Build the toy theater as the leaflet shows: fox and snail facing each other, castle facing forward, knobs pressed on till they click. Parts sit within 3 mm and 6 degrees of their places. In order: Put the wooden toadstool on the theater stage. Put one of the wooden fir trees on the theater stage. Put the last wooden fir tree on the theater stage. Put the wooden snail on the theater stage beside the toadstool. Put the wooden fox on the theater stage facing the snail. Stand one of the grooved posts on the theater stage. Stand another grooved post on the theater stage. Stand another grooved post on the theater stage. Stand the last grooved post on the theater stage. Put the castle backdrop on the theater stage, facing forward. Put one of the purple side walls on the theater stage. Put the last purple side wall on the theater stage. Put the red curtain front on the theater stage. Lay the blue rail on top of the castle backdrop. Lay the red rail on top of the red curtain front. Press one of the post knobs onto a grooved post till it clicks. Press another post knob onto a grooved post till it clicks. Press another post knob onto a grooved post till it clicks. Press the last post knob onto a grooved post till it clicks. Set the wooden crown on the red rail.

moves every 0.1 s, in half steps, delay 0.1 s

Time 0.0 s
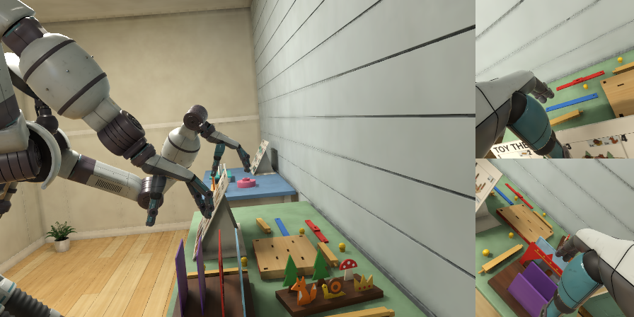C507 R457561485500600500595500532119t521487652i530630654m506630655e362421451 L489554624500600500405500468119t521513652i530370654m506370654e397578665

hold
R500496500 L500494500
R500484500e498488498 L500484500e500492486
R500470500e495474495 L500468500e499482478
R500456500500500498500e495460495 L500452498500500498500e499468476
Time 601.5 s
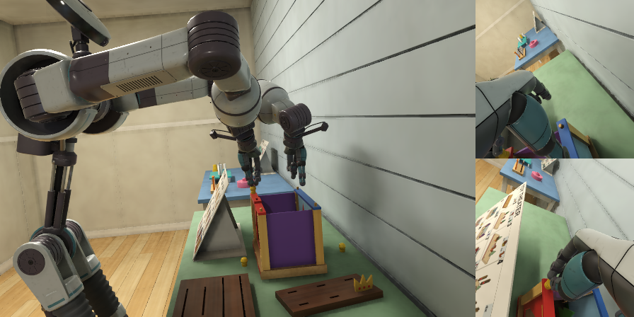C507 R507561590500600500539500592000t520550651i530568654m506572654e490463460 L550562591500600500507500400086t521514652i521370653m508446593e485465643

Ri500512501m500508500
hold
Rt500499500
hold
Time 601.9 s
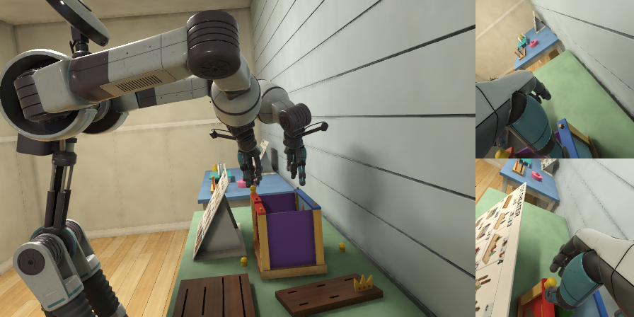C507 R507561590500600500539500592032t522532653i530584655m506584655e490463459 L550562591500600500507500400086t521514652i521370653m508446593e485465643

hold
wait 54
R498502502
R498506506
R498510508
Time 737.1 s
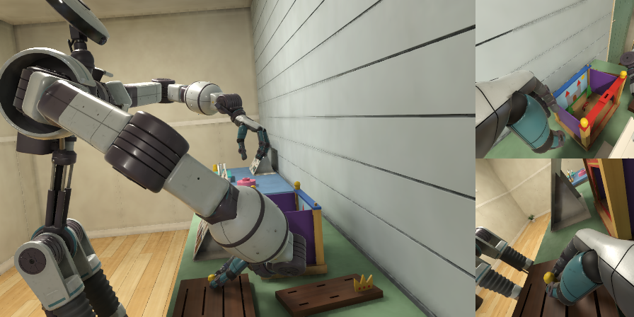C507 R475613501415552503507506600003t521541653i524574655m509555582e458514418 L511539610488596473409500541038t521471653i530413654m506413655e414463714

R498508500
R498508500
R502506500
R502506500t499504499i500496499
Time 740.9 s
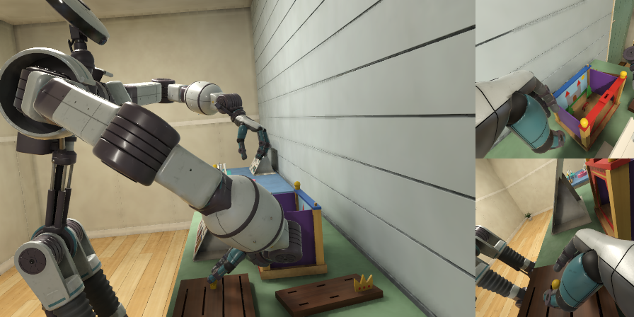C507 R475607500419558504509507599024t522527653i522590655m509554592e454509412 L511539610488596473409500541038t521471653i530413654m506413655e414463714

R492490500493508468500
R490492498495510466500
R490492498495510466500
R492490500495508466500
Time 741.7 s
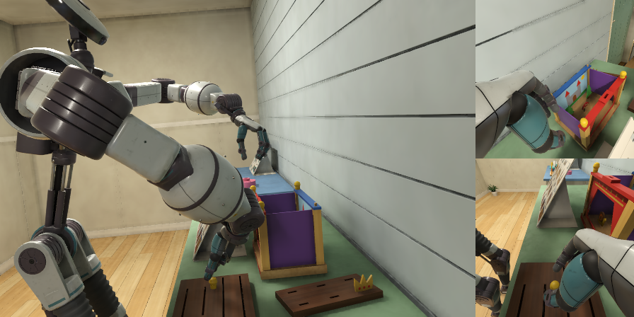C507 R473605500453588505524507597024t522527653i523589655m509554592e439495397 L510539610488596473409500541038t521471653i530413654m506413655e414463714

R490494500493508468500
R492492502495508468500
R492494500495508470500
R492494500495506472500
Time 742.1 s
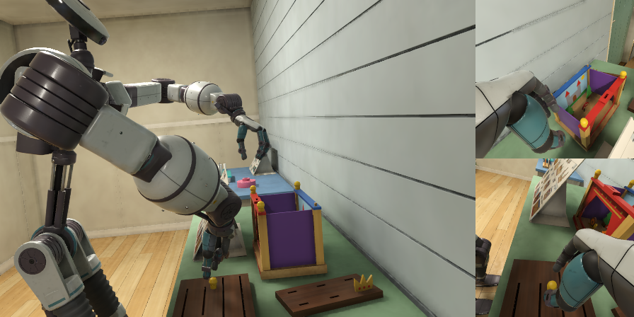C507 R473603501475597503532505595024t522527653i523589655m509554592e432490392 L510539610488596473409500541038t521471653i530413654m506413655e414463714

R492496500495506476500
R494498500498506480500
R496498500498504482500e480502490
R498498500498504484500
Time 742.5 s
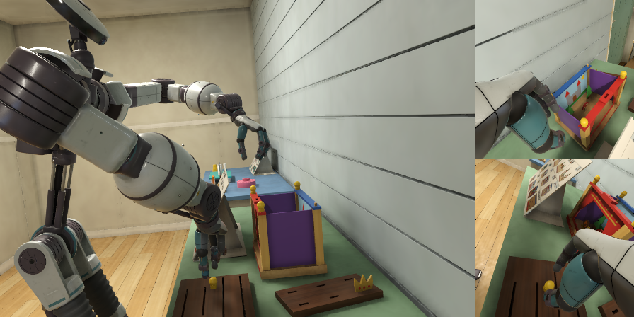C507 R472603501491600501537502593024t522527653i523589655m509554592e426489389 L510539610488596473409500541038t521471653i530413654m506413655e414463714

R498498502498502488500
R498500502498502492500
hold
R500500500
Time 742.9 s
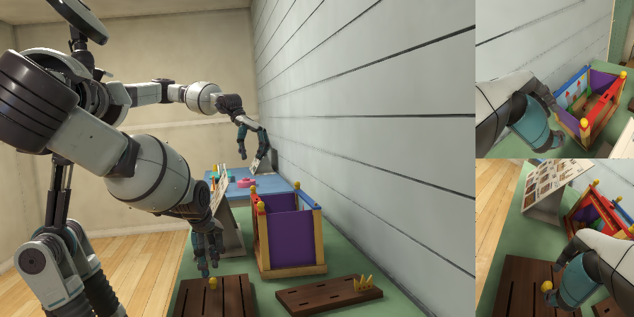C507 R472602501500600499538501592024t522527653i523589655m509554592e423490387 L510539610488596473409500541038t521471653i530413654m506413655e414463715

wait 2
Rt500499500i499502500m500500501
Rt499490502i500512502m499501514
Rt499476502i502524501m498512538
Rt500467500i505533499m496547556
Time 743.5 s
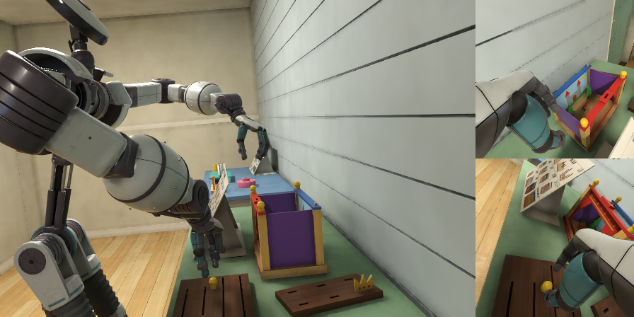C507 R472602501501600499539501592028t521525654i522593656m509554596e422490387 L511539610488596473409500541038t521471653i530413654m506413655e414463715

Rt501471497i505528497m498571545
Rt501481496i505516497m499561521
Rm501532503
Rm500511499
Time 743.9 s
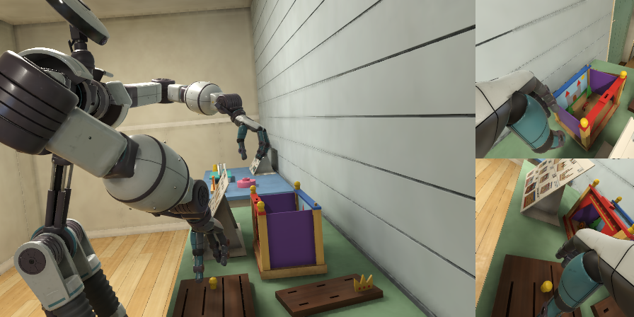C507 R472602501501600499539501592113t522490653i528628654m505619655e423490387 L511539610488596473409500541038t521471653i530413654m506413655e414463715

hold
Rm500502500
hold
R500502500t500509502i500497501m500496500
R500508500t500512502i500493501m500492500
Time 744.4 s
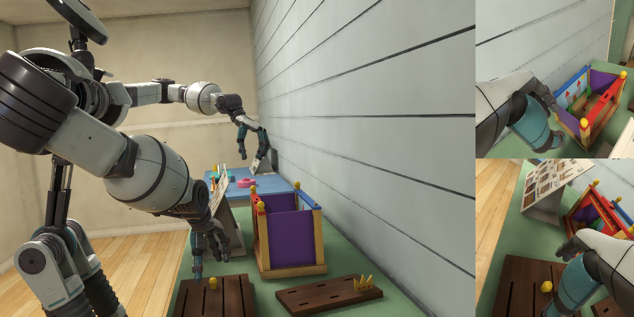C507 R472602501501600499539501592119t522486652i529629654m506630655e422490387 L511539610488596473409500541038t521471653i530413654m506413655e414463715

R500512498502500500500t500514501i500490501m500490500
R500514498t500512500i501490500m500489500
R502514498t499510500i501491500m500489500
R502512500t499509500i500491500m500489500
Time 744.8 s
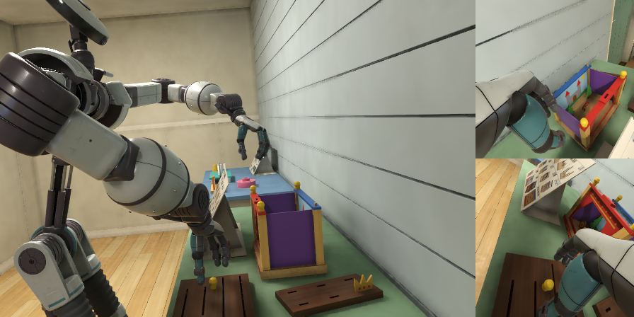C507 R472605501501600500539500592094t522503654i530617655m506618654e423491387 L511539610488596473409500541038t521471653i530413654m506413655e414463715

R502512498500500502500t500510500i500490500m500489500
R500512498t500511500i500490500m500489500
R502514498t500509500i500490500m500489500
R500514500t500509500i500490500m500489500
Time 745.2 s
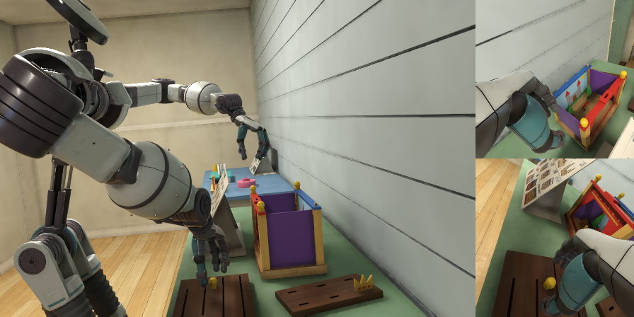C507 R472607500500600500539500592068t521515654i530604655m506603655e424492388 L511539610488596473409500541038t521471653i530413654m506413655e414463715

R502512500t500508500i500489500m500489500
R500512500t500508500i500489500m500489500
R500510500t500508500i500494500m500495500
Rt500503500i500494500m500495500
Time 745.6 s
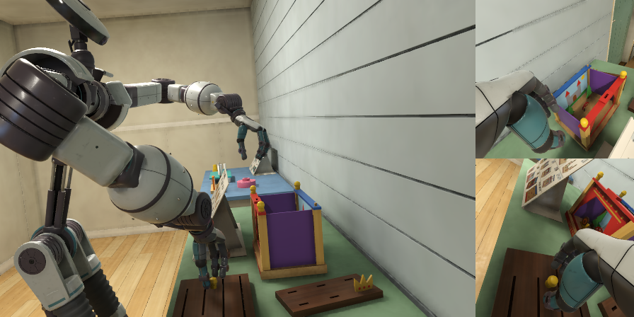C507 R473610500500600500539500592045t521525654i530591655m506590655e425493389 L511539610488596473409500541038t521471653i530413654m506413655e414463715

Rt500503500
Rt500502499i500496499
Rt500501500i500499500
Rt500501500
R502502500
R502504500
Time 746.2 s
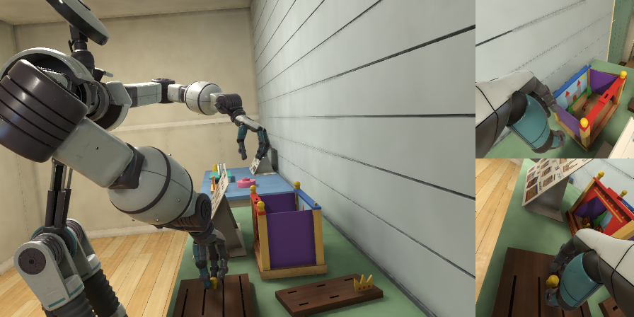C507 R473610500500600500539500592037t521529653i530586655m506586655e425494389 L511539610488596473409500541038t521471653i530413654m506413655e414463715

R500506502
R498506502502498498500
R498506502
hold
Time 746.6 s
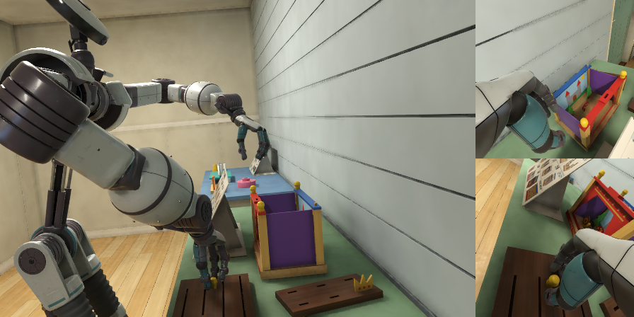C507 R473611501500600500538500592036t521530653i530587655m506586655e425494389 L511539610488596473409500541038t521471653i530413654m506413655e414463715

hold
R500502500
hold
hold
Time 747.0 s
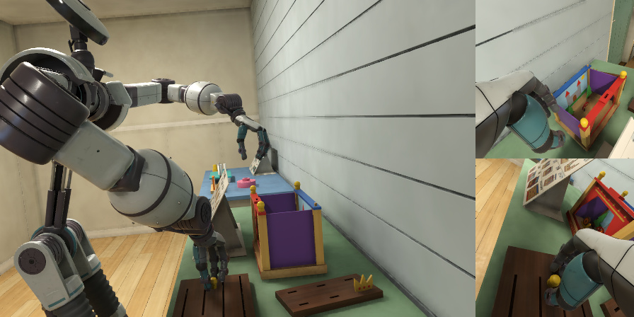C507 R473612501501600501538499593036t521530653i530587655m506586655e425494389 L511539610488596473409500541038t521471653i530413654m506413655e414463715

hold
hold
R500502500
R500504500
R500504500
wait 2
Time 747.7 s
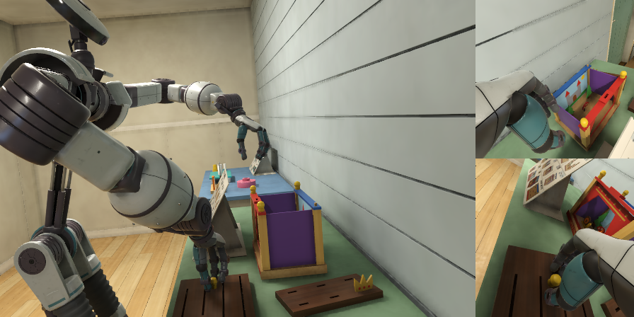C507 R473612501501600501538499593036t521530653i530587655m506586655e426495389 L511539610488596473409500541038t521471653i530413654m506413655e414463715

Rt500502500i500497500m500498500
Rt500506500i500493500m500495500
Rm500495500
Rt500505500i500493500m500495500
Rt500505500i500493500m500495500
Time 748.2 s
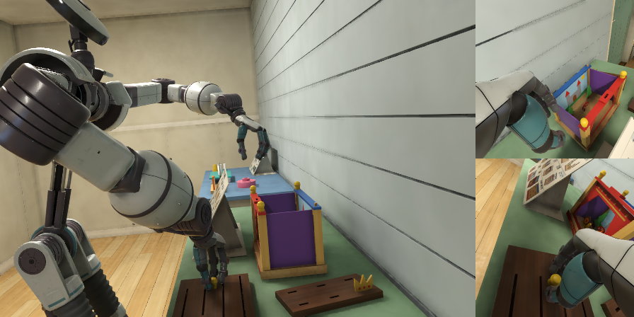C507 R473612501501600501538499593026t521535653i530580655m506582655e426495389 L511539610488596473409500541038t521471653i530413654m506413655e414463715

Rt500505500i500493500m500495500
Rt500505500i500493500m500495500
Rt500505500i500493500m500495500
Rt500500499i500493500m500494500
